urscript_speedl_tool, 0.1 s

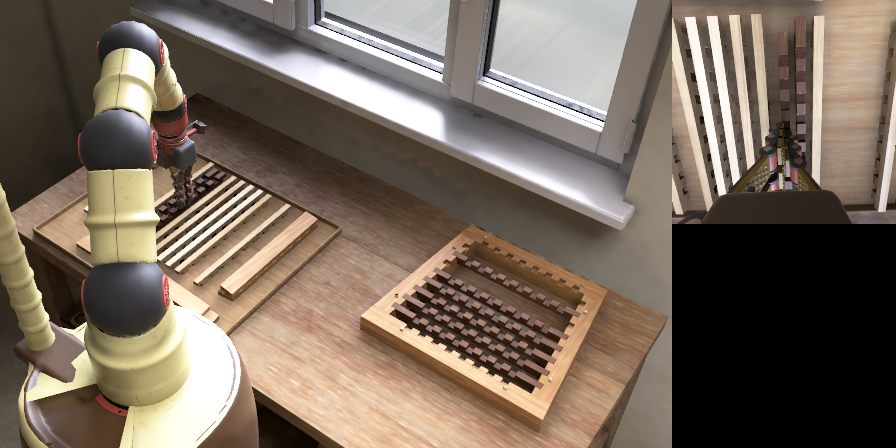R -366 1345 1532, 0 100 1, -80 0 60, 0. Base. Camera 1388, 0 68 73, 100 0 0

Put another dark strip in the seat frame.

speedl(in_tool([-0.001, -0.009, -0.001, 0.00, 0.00, 0.00]), a=5)
rq_move(254)
set_base([0.000, 0.000, 0.00])
